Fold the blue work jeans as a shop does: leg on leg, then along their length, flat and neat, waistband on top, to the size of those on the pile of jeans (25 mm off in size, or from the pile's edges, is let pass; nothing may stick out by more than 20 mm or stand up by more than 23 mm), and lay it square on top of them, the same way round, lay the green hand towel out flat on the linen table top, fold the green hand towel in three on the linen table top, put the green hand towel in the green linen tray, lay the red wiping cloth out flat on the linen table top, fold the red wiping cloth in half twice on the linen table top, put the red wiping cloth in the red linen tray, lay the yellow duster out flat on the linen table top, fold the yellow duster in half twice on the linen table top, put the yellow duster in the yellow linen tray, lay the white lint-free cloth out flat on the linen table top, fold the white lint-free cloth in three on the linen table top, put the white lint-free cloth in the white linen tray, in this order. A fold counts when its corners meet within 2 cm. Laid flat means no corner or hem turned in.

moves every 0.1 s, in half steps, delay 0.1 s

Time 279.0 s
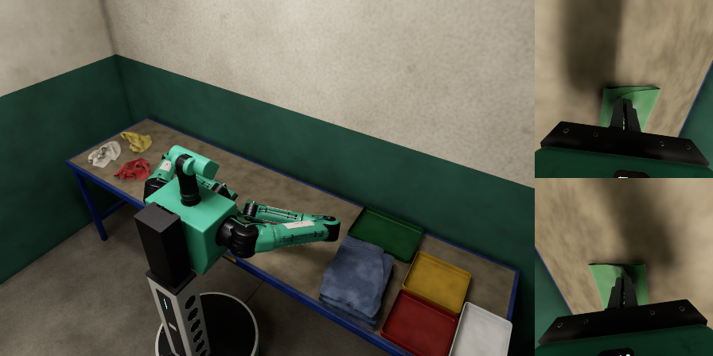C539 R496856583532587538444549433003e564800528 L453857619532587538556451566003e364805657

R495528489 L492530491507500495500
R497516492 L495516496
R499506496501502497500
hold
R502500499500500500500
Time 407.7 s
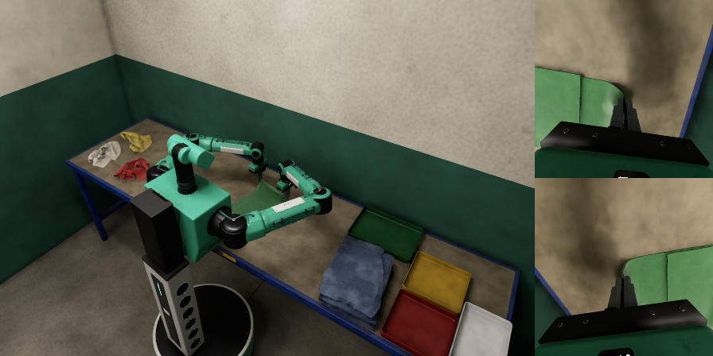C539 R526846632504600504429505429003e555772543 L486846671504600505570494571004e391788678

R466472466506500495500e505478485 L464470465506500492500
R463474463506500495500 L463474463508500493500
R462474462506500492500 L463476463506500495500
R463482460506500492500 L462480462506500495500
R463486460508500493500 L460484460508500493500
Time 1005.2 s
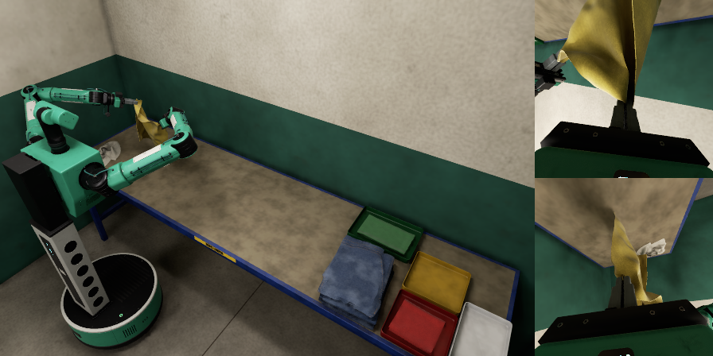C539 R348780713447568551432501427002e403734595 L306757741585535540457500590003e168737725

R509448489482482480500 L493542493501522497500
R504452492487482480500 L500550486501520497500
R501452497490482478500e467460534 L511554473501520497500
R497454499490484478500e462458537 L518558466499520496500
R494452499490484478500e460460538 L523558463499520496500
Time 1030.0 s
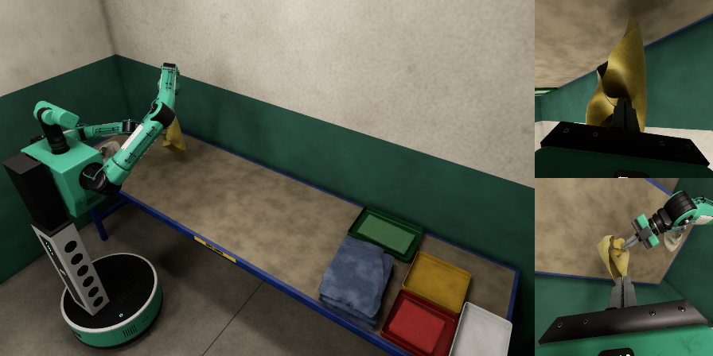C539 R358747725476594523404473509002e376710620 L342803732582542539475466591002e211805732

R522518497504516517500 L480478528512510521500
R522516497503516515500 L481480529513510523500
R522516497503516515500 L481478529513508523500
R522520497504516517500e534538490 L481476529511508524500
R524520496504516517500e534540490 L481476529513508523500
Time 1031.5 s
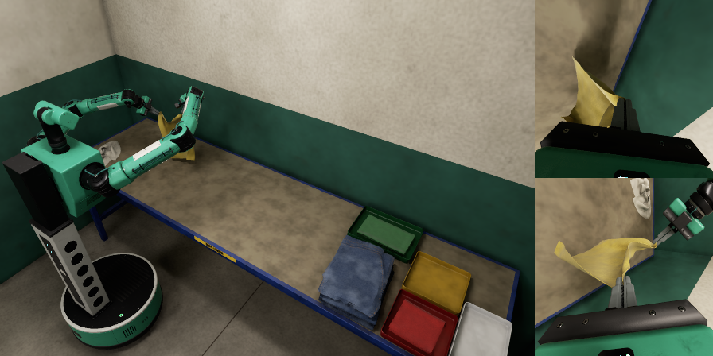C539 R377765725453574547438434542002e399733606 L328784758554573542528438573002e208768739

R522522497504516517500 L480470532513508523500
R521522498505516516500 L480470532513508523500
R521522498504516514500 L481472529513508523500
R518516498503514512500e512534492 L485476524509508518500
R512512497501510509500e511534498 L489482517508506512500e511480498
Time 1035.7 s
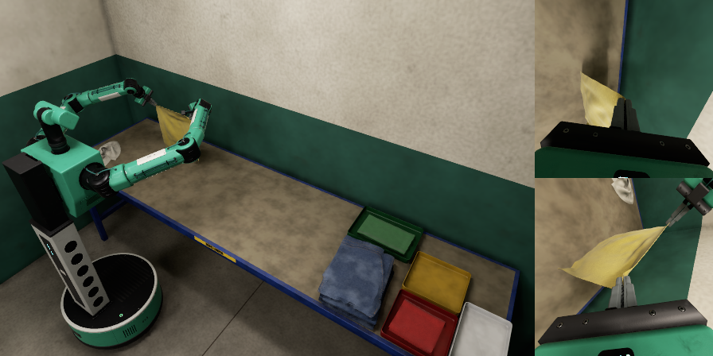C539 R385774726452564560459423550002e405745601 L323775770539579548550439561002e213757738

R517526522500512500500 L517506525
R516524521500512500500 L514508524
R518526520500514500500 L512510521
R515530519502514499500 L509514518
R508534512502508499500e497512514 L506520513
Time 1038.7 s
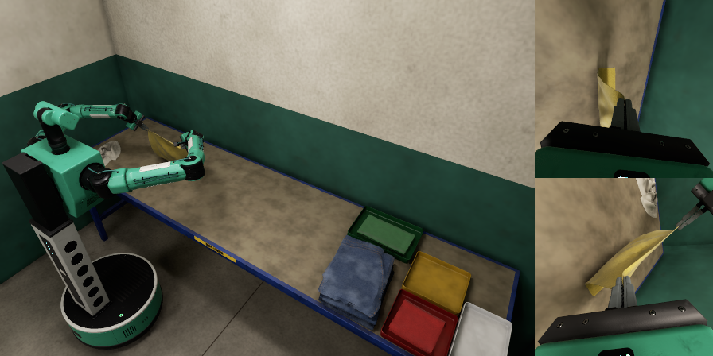C539 R371813705449566555455425548002e411759583 L308808748537581545552442563002e196772738

R486516478499496498500 L484520479
R489510483 L486514486
R493506490500498500500
L496502498
hold
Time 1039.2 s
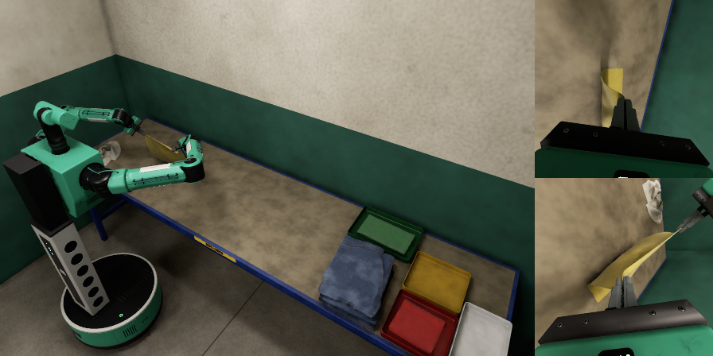C539 R368817700448567553453425547002e412760581 L305812744537582544552442563002e194775737

hold
hold
hold
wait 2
R494506492499498498500 L494506492501502502500
R490514485 L489516483
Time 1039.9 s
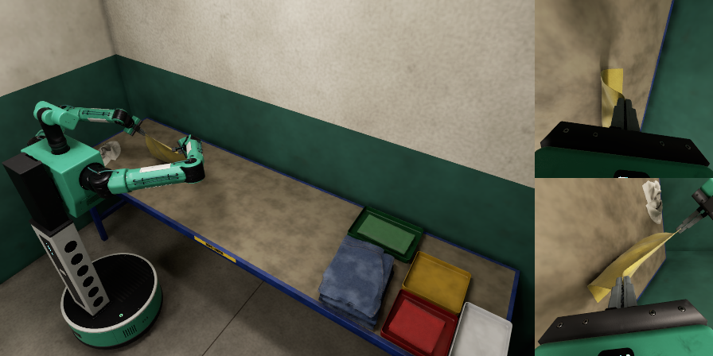C539 R368817700447566553453425547002e412760581 L305813744537582544552442563002e194775737

R486522478499498498500 L484526479500502500500
R482528473499496498500 L481530474
R481532472499496498500 L480532473500502500500
R481530472499496498500 L479534471498502501500
R481530472499496498500 L480534473498502501500
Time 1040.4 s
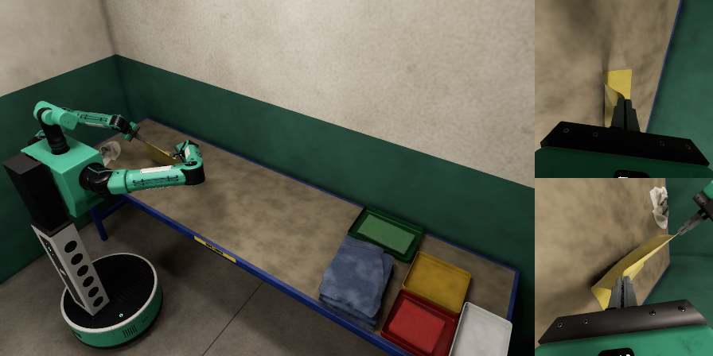C539 R364825694447567551451426546002e412762579 L301821738537582544553443562002e191778737

R479530471499496498500e501506497 L481534472e491510497
R480530473499496498500e501506497 L481534472500504500500
R481530472499496498500e501508497 L480532473
R481530472499496498500 L480534473498502501500
R480530473499496498500 L480532473499502503500
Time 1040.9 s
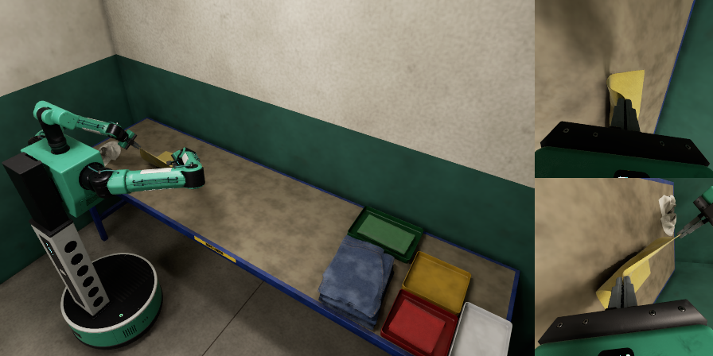C539 R359833687445568548448427545002e413764576 L296830731538582542555443561002e187782735

R479532471497496499500 L480534473499504503500
R480530473499496498500 L481532474
R480530473498496497500 L480534473500504500500
R480530473498496497500 L480534473500504500500
R480530473498498497500 L478534474498504501500
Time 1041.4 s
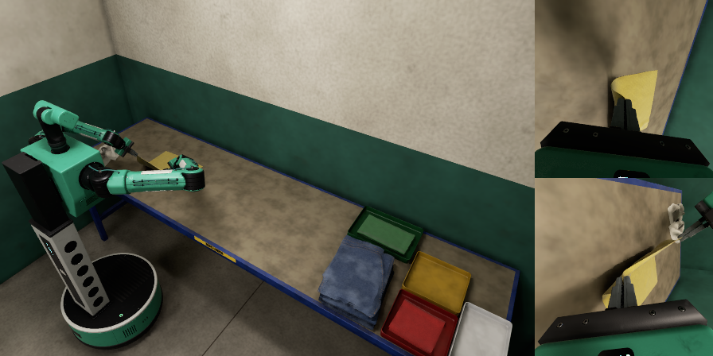C539 R353842680445570545445429544002e413767574 L291840724538583541557444560002e184787734

R482532473498498497500e498498508 L480534473498504501500
R481532472497496495500e499498510 L481534472500504500500
R482530473497496495500e500502507 L481534472500504500500
R481530472 L480532473498504501500
R481530472498498497500 L480532473498504501500
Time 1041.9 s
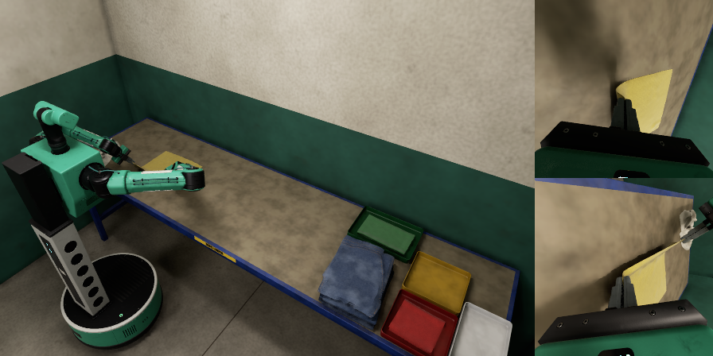C539 R349851673446573542442431544002e413767575 L286850716539583539560445558002e180792732

R480530470497496495500 L479534471498504501500
R479530471496496493500e499508510 L479534471498506501500
R480530470494496494500e499516506 L479532471499506503500e491510494
R480528470494496494500e500522500 L479530471499506503500e493508493
R480526470496496493500e500522500 L479530468e490512492
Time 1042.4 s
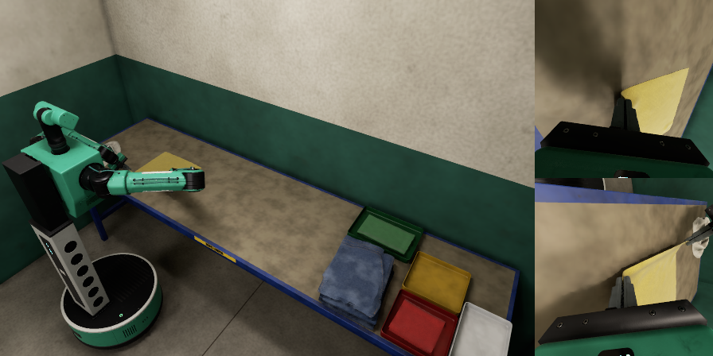C539 R344859666448576538439435545002e413770576 L281858710540584536563446556002e177797729

R480526470496498493500e499524498 L477530469500504500500e490518492
R483518475496498493500e499520498 L481520474
R485512481496498493500e501516497 L485514481
R492504488 L491506489
hold
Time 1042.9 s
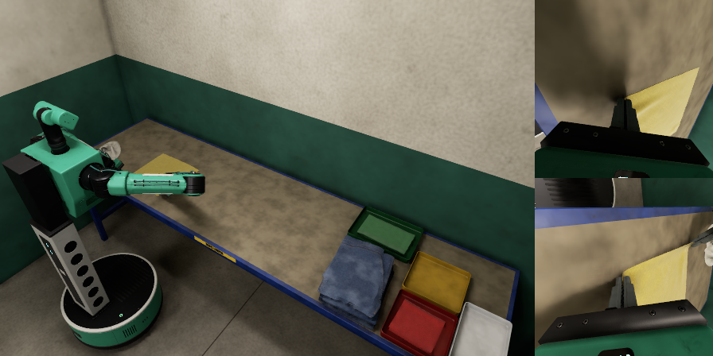C539 R339865660451580534434441546002e413775575 L276865702541585535564447555002e174800727

hold
hold
R501500497499500498514 L499498498500500500514
R501498497499500498510 L498496497500500500510
R501496497
R501494497499500498505 L498496497500500500506
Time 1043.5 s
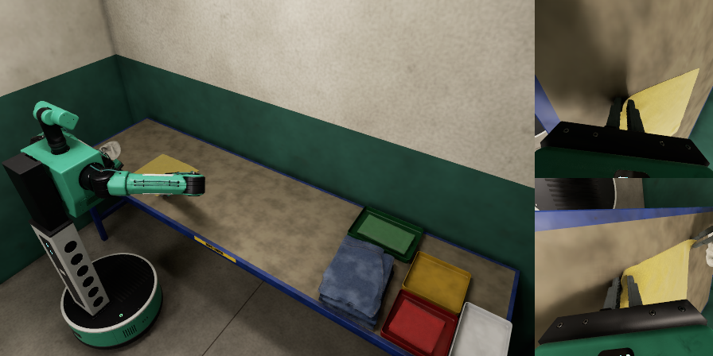C539 R339865659452581534434441546012e413775574 L276865702541585535564447555012e174800727

R501494497 L496496498
R501494497499500498504 L495496496
R506496494498500497500 L489498495498500504500
R511498488498500494500 L485498495494500506500
R512498485497500495500 L482498495494500506500
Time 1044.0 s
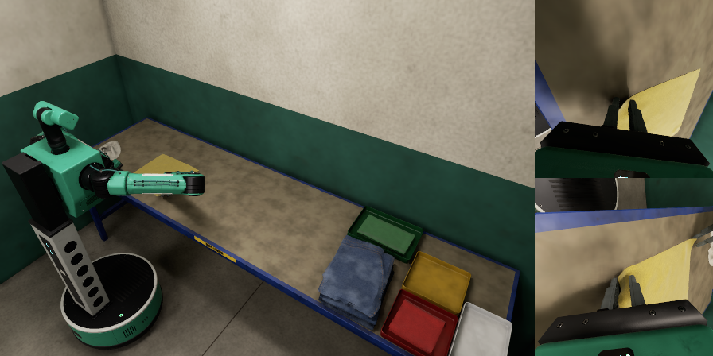C539 R340864658453582532432443547019e413774574 L274864701539586534565449556017e173800727

R511498483497500495500 L480498494494500506503
R511498483496500493505 L480498494494500509500
R511498483496500493503 L481498496494500509500
R512498485497500495500 L481498496494500506500
R513496484496500493506 L482494498494500506507
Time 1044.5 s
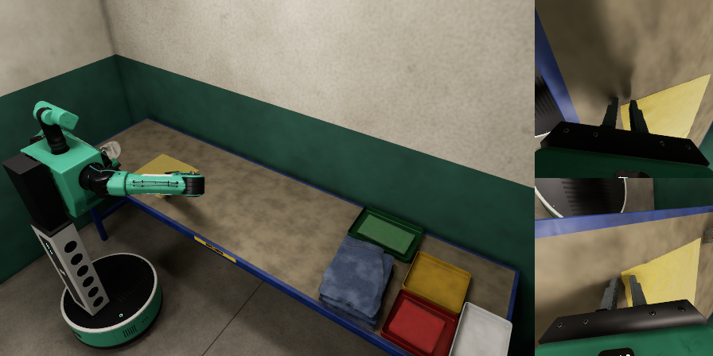C539 R344864654457585530430448549022e413772570 L270864701533590529568456558020e171797727

R517478479492500488500 L477478505491496508500
R522460476489500483507 L473460513489494512506
R525452472488500482500 L472450516489492512500
R525450472485500481506e499458491 L472450519489492512506
R523450473485500481500e498460497 L473450518489492512500
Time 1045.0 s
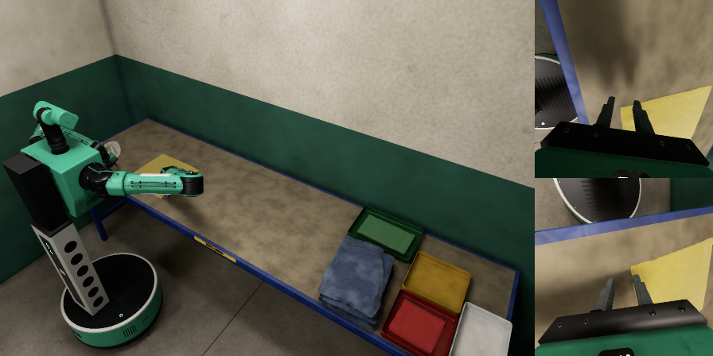C539 R350856648469593522424462553040e413767565 L263856703523595522569468565039e166790727

R524448475487498480506e497462495 L472450519489492512506
R526448474487500480500 L472450516489492512500
R523452473486500483500 L474452515491492511500
R513470484491500489500 L484468508494496506500
R503490493
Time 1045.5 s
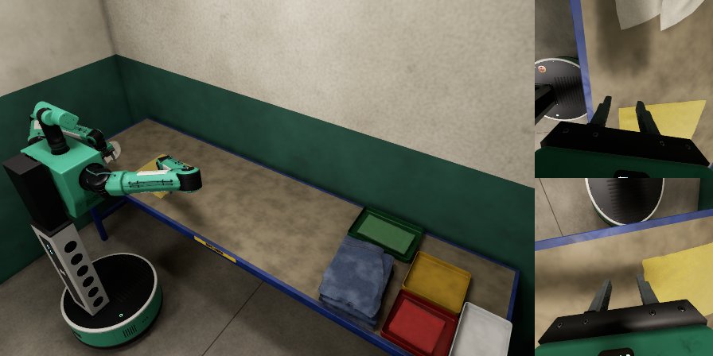C539 R356843641485598510419482556046e412758562 L256843708512598513567482572045e161781726

hold
hold
hold
hold
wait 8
R490500507499500498500 L517498508499508503500
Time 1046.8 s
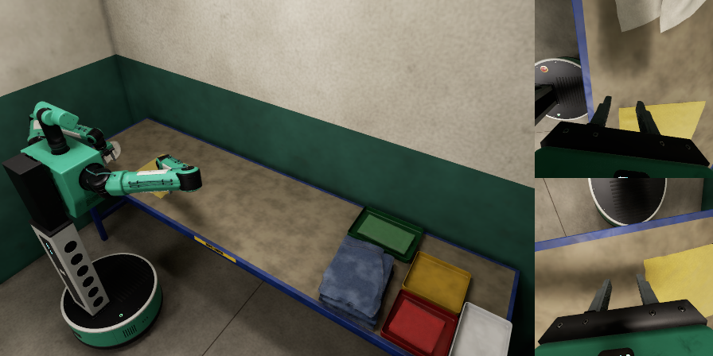C539 R357842641486599509419483556046e412757563 L256843708512598513567482572045e160780726

R478502517498500497500 L539498520501516504504e547496524
R467506526497500495500 L559500528501524504500
R460508531497500495500 L571500532501532504497
R457508533497500495500 L575498534502534506500
R457506533498500494504 L574498533502534506500
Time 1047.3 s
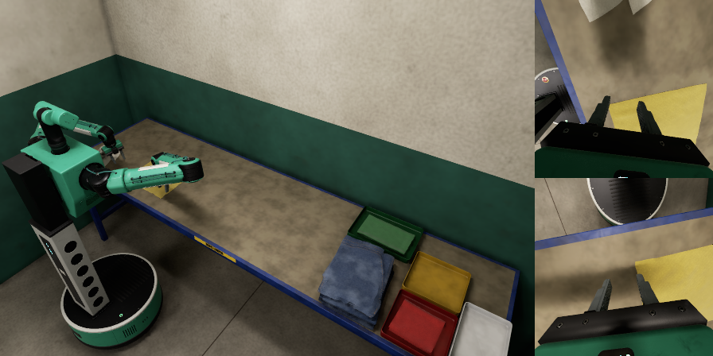C539 R350844646489599507419487557046e412755576 L268843714510599511579485559049e172780731

R458504530497500492500e483490588 L574498533500534507500
R457504529496500493500e480490585 L574498533499534506500e579494518
R458504530497500495497e479494581 L574496533501532504500
R458506530497500495500 L574496533503532505500
R459506529497500495500 L576500531502534506504
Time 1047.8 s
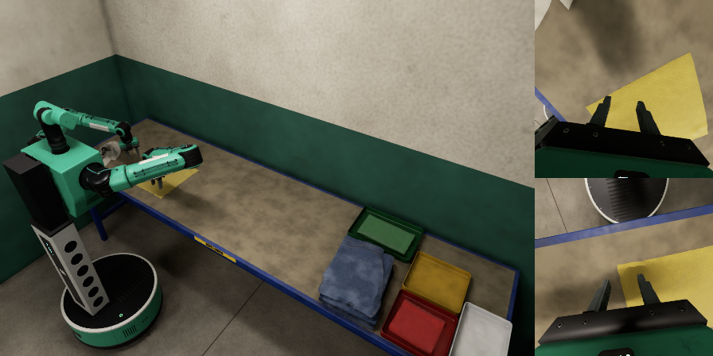C539 R339846655495600503418494557049e407753599 L288843723507599508594491532047e193779737

R458508528497500495500 L578506530501534504500
R460508531497500495500 L578510528499532503497
R458512530497500495500 L579518525499532503500
R459516529e464510562 L581526521499534503500
R459520529e467512555 L581530518499534503500
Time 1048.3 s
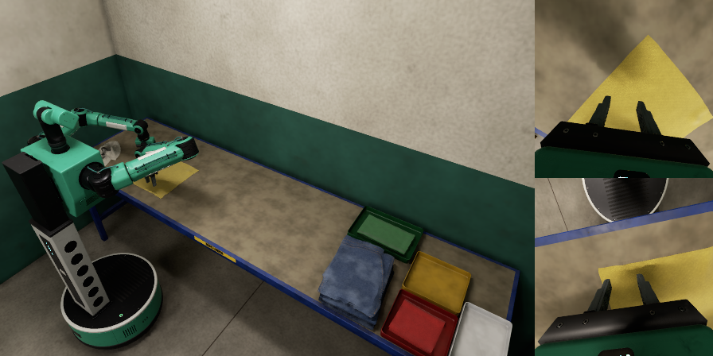C539 R327849665501600499418501557047e399755619 L312846733504600505600496498048e215780738

R459522529500498500500 L583530520499534503500
R461524528 L583530520498534501500
R462528525 L581532518498534501500
R462526525 L580532519499534503500
R463528524 L580532519499532503500
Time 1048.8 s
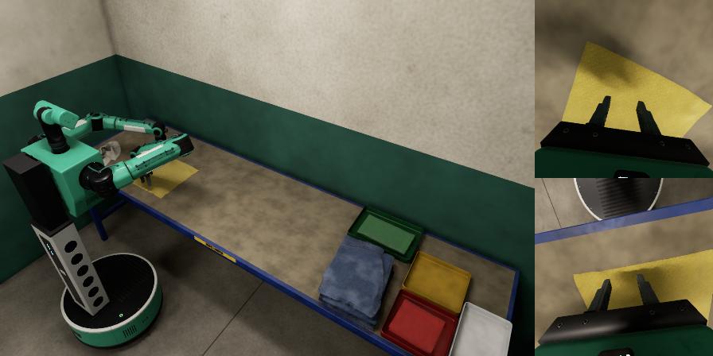C539 R316856673501600499418501557047e390760633 L334855738502600502594499466048e239784733

R464528526 L579532518499532503500
R470522520 L564526513498526501500
R478514514e480510520 L546518508500520500500
R487506506 L522506505e537504476
R494500502 Le517496489
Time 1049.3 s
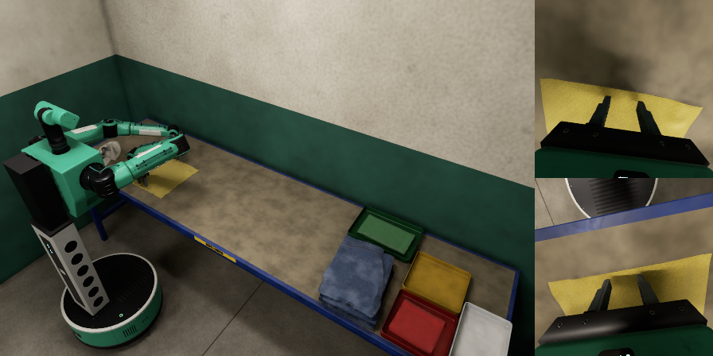C539 R309862679501600499417501556047e383765641 L351862742500600500583500444048e261789721

L498496501502500499500
hold
hold
L497498499
hold
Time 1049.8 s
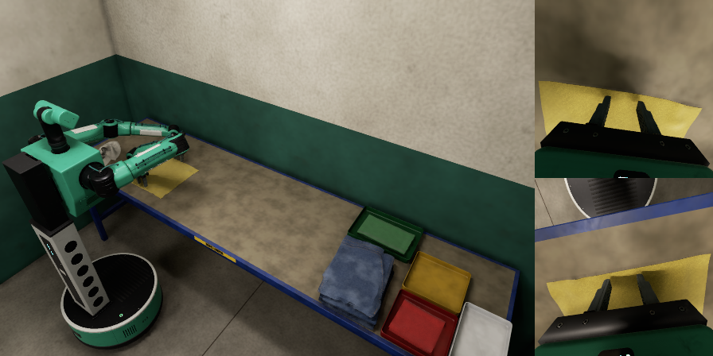C539 R309862679501600499418501557047e382765642 L352862742500600500583500444048e263789720

R499506498 L496504498
R499518498 L498516497
R501522497 L499522498
R502516499 L499518498
R499510498 L498510497
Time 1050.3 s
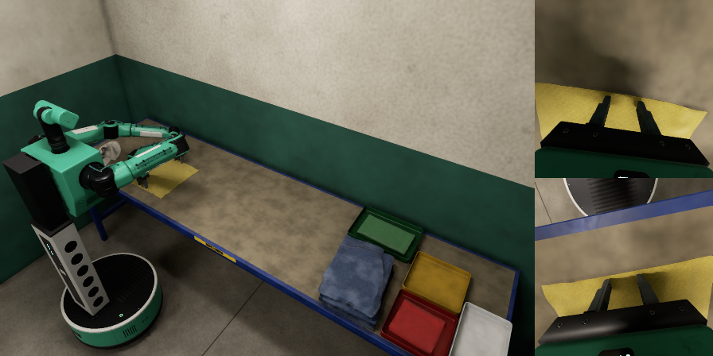C539 R309865679501600499418501557047e382767642 L352865743500600500583500444048e263790720

R499508498 L498506497
R499506498 L499504498
R499504498 L499502498
L499504498
hold
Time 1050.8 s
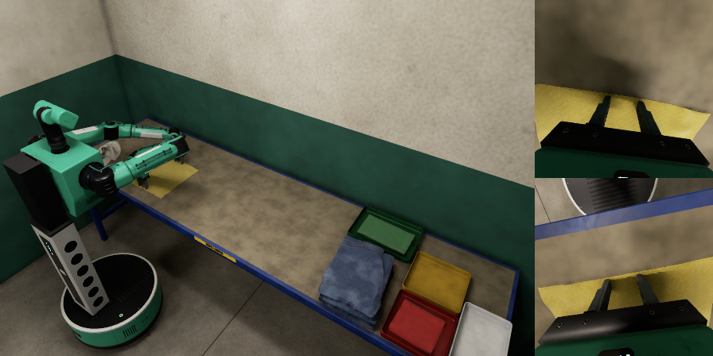C539 R309867679500600500418500557047e382768642 L352867742500600500583500444048e263791719

hold
L498504497
L495504496
hold
L495504496
L495504496498500501500
L496504498
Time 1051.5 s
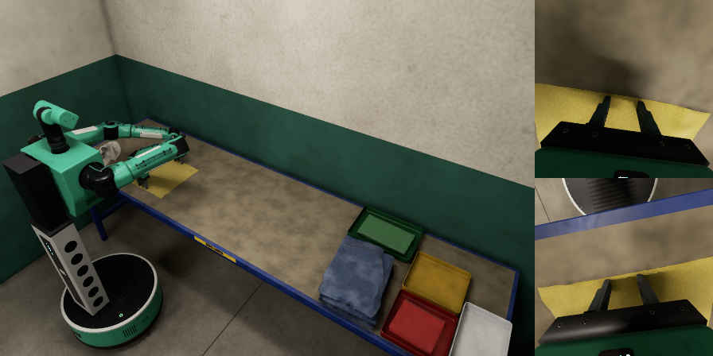C539 R309867679500600500418500557047e382768642 L351867742500600500583500444048e263792719

R499504498500498500496 L496504498500500500495
hold
R499504498499500498497
R499502498499500498490
L497506499
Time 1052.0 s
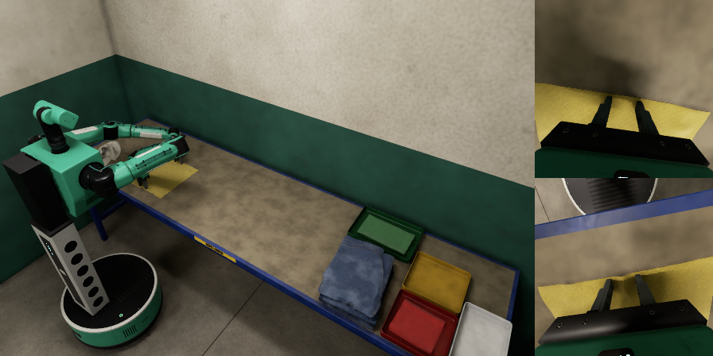C539 R309867679500600500417500556040e382768642 L351867742500600500583500444043e263792719

R501504497500500500509
L497504499
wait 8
L497506499
hold
L496504498
hold
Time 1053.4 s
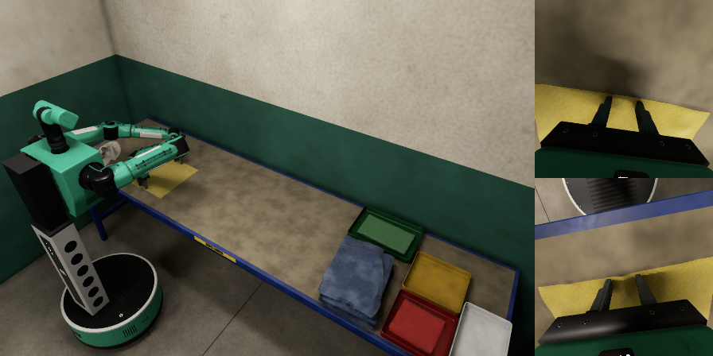C539 R309867679500600500417500556042e382768642 L351867742500600500583500444043e263792719

hold
hold
L497506499
hold
L497504499
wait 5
L497506499
hold
hold
L497504499
hold
hold
hold
hold
L497506499
hold
hold
L497504499
hold
hold
hold
hold
L497506499
hold
hold
L497504499
hold
R502506499499500498495 L497504499500500500494
R502504499
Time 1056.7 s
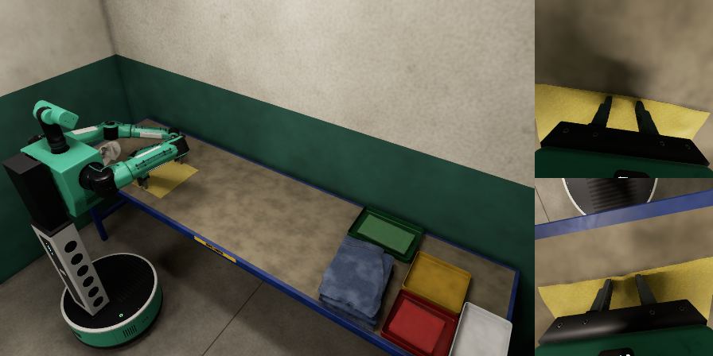C539 R309867679500600500417500556042e382768642 L351867742500600500583500444043e263792719

hold
L499506498
R501504497500500500494 L499506498500500500495
hold
L496504498
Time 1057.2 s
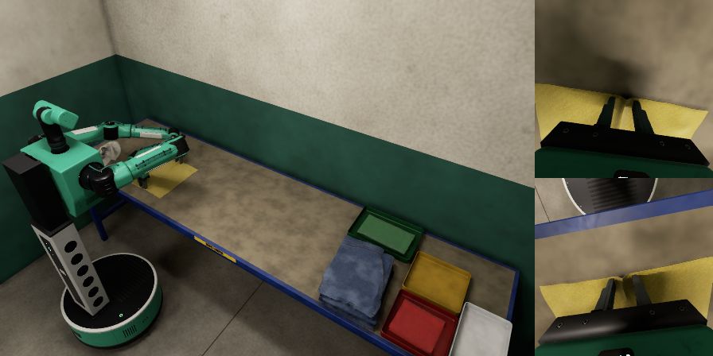C539 R309867679500600500417500556031e382768642 L351867742500600500583500444032e263792719

hold
R499504498499500498495 L497504499500500500494
hold
hold
L498506497
R501504497500500500495 L498506497500500500495
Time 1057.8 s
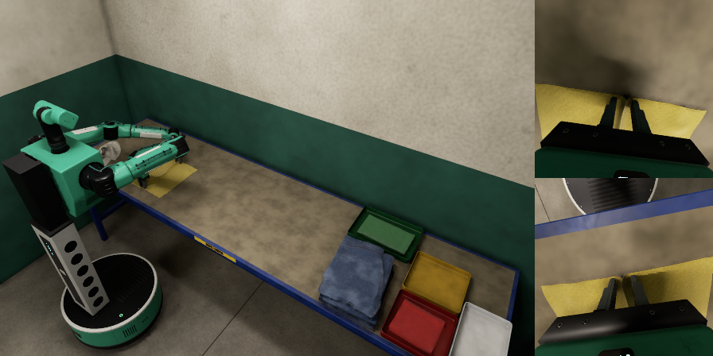C539 R309867679500600500417500556026e382768642 L351867742500600500583500444026e263792719

hold
L497504499
hold
hold
hold
L497506499
hold
hold
L497504499
hold
hold
hold
L497506499
hold
hold
L497504499
hold
hold
hold
hold
L497506499
hold
hold
L497504499
hold
hold
hold
hold
L497506499
hold
hold
L497504499
hold
hold
hold
hold
L497506499
hold
hold
L497504499
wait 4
L497506499
hold
hold
L497504499
hold
R501506497499500498494 L497504499500500500495
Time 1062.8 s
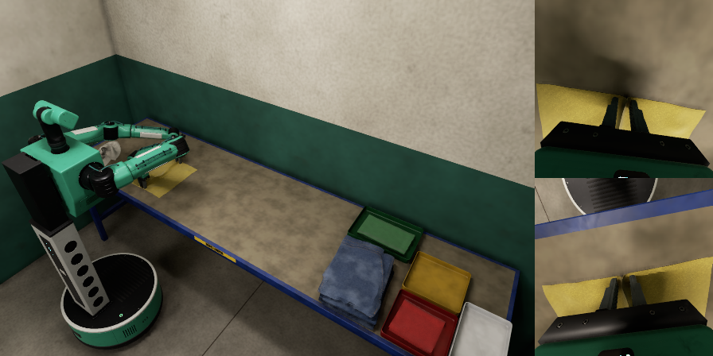C539 R309867679500600500417500556021e382768642 L351867742500600500583500444021e263792719

hold
R501504497
L498506497
hold
hold
hold
L497504499
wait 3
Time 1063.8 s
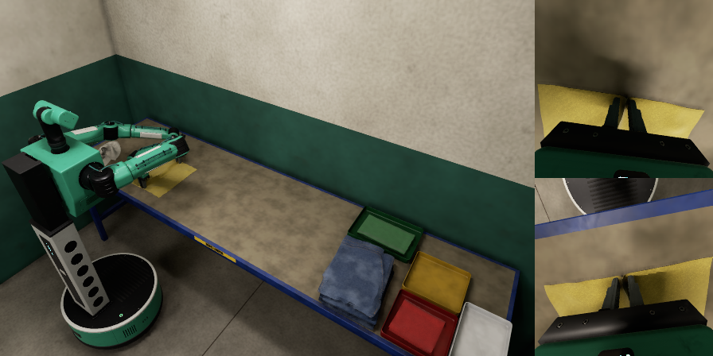C539 R309867679501600500417500556016e382768642 L351867742500600500583500444016e263792719

L498506497
hold
hold
L499504498
hold
hold
hold
L496506498
hold
hold
L498504497
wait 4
L499506498
hold
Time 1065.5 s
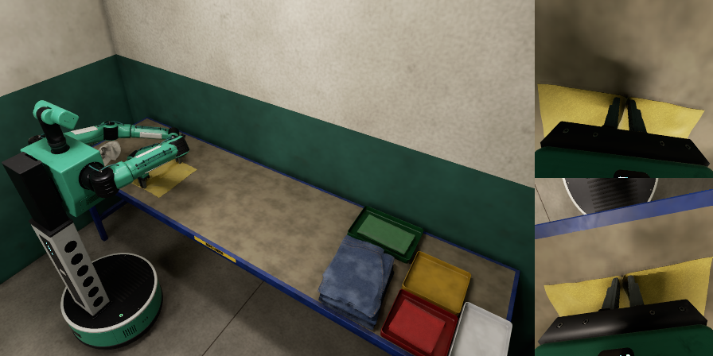C539 R309867679501600500417500556016e382768642 L351867742500600500583500444016e262792719

L496504498
hold
hold
hold
L499506498
hold
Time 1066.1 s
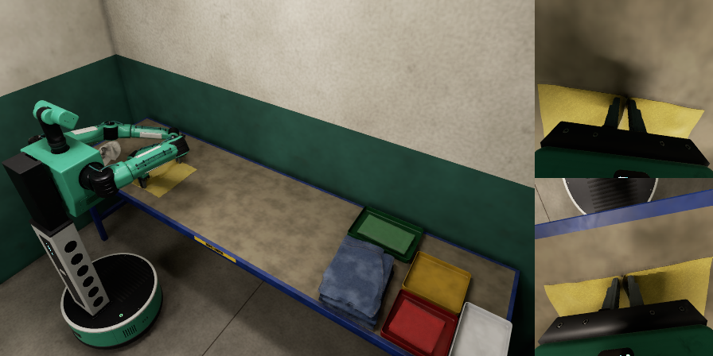C539 R309867679501600500417500556016e382768642 L351867742500600500583500444016e262792719

hold
L498504497
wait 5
L497506499
hold
hold
L498504497
hold
hold
hold
L497506499
hold
R499502498500500500495 L499504498498500501494
R499504498
